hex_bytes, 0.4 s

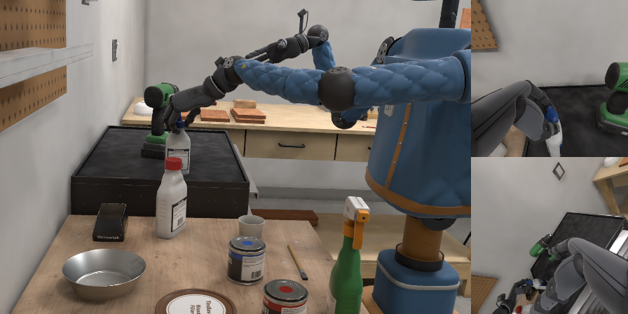R 98 68 1616, -47 18 -86, -75 43 50, 96, tips 17 -13 122, 29 106 124, 6 107 125, -18 107 121. L -135 254 1335, -22 85 48, 91 0 41, 21, tips 17 -26 123, 25 -64 125, 6 -64 124, -14 -57 121. Camera 479, 2 25 97, 100 -7 0

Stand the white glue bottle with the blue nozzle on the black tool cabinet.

7FF7FC7FC800800800000800800800800800800800800800800800800800800800802804807B8F7E58E883280F75282980079F81B7FE7DD800
